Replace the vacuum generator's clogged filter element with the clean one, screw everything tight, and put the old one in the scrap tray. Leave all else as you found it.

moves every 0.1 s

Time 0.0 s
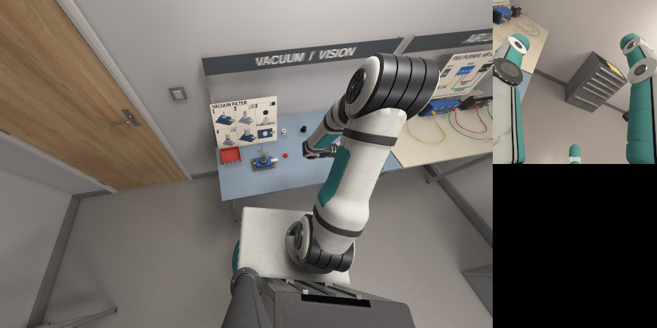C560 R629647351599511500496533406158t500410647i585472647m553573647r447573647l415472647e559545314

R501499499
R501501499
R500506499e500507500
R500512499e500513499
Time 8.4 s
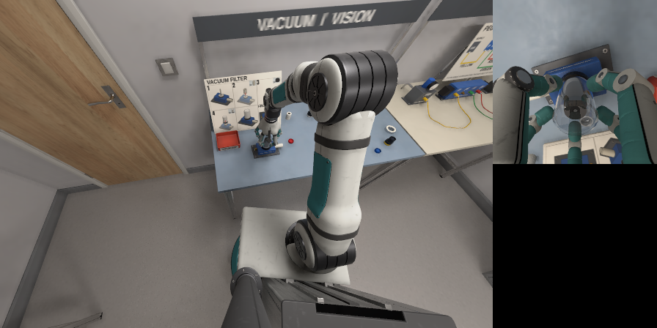C560 R529673387500600500450500587056t500463645i534489645m521529645r479529645l466489645e542544310

hold
Rm503504502
Rr499502501
Rt500502500i499500500m499499500r501499500l501500500
Rt500506500i496501500m497496500r503496500l504501500
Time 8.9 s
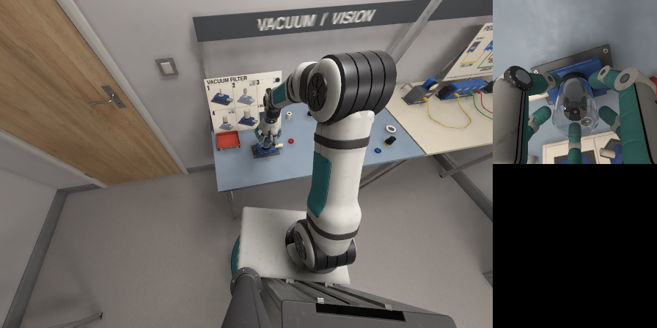C560 R529673387500600500450500587065t500459647i538487646m524533647r476533647l461487646e542544311

hold
Rt500505500i496501500m497496500r503496500l504501500
Rt500506500i496502500m497496500r503496500l504501500
Rt500505500i496502500m497496500l504502500
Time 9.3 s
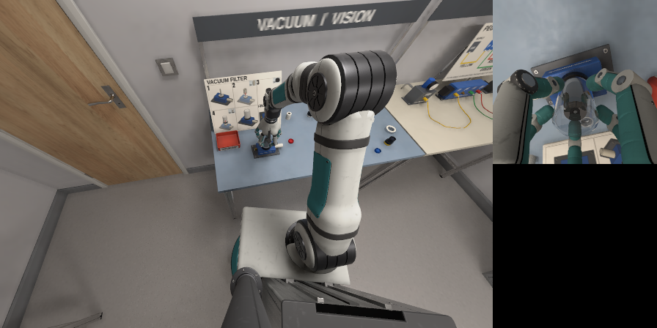C560 R529673387500600500450500587053t500467647i534489646m521528647r480528646l466489646e542544311

Rt500505500i496502500m497496500r503496500l504502500
Rt500505500i496501500m499500500r503496500l504502500
Rt500501500i496501500r500501500l504501500
Ri496501500l499500500
Rt500506497i495501498m496494497r504494497l506502498
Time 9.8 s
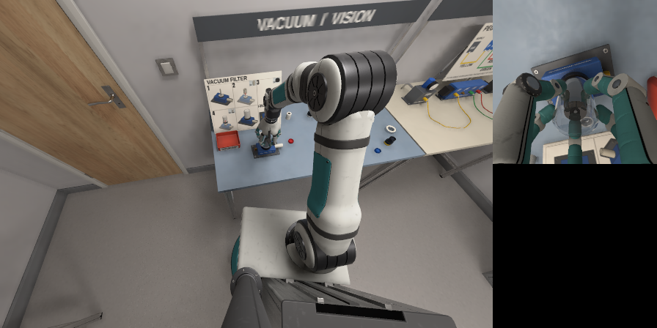C560 R529673387500600500450500587047t500471647i529491646m519527646r481526646l470491646e542544311

Rt500516493i482506492m488482491r513481491l519506492
Rt500525488i471509483m481473483r520472483l531510483
Rt500527485i468510479m479471479r521470479l534511479
R501499499500500500500i469510480m480471480l532511480
Rt500526486
R501498499
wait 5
R501497499
hold
hold
R501497499500496500500
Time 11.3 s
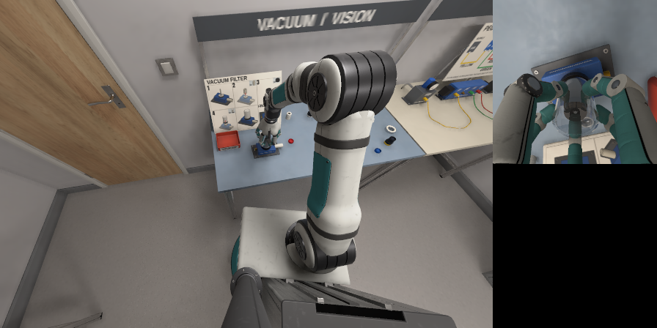C560 R529673387500600500450500587044t500472646i527491646m518526646r482525646l472490646e542544310

R501497499500491500500
R501497499500483500500t500525486m481470480l531513480
R502497500500474500500
R502497500500462500500
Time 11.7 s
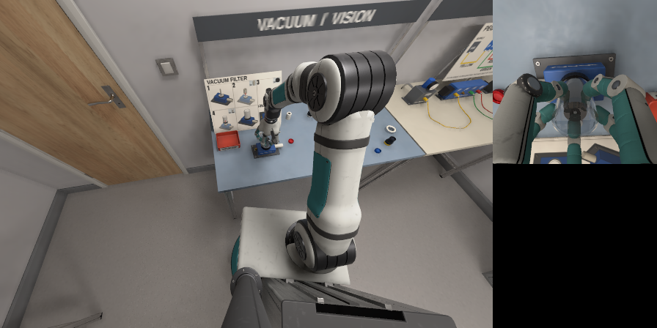C560 R529673387500600500427500568044t500472646i527492645m517526646r481525646l472490646e542544311

R501497500500453500500m483469480r523472479l531515480
R501497500500449500500
R501497500500448500500
R501497499500448500500m481471480r520470479l531512480
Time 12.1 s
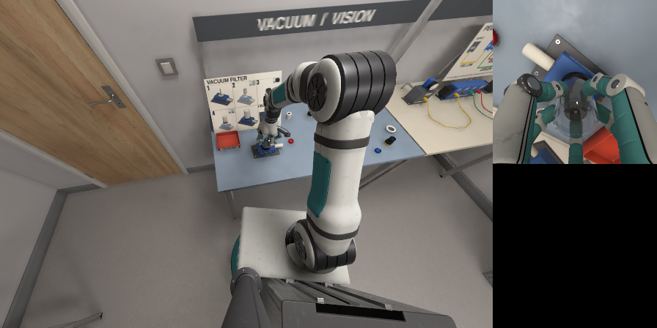C560 R529673387500600500400500499044t500472646i527490646m519525646r484526646l472492646e542544311

R500497499500449500500
R500497499500449500500
R500497499500449500500
R500497499500449500500i469512480m480472480r519470479
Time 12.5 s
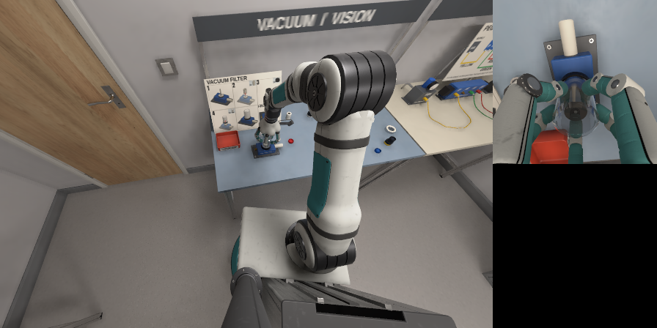C560 R529673387500600500428500430044t500472646i527490646m519525646r483526646l472491646e542544311

R500497498500449500500
R500497498500449500500
R500497498500453500500
R501497498500470500500
